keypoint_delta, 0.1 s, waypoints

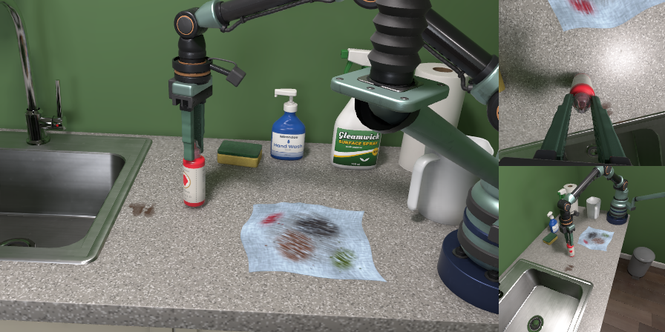R -87 409 875, 1 100 0, -38 0 -92, 26. Camera 527, 2 45 89, 100 -4 0

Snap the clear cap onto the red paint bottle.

R500505500490500476510500524
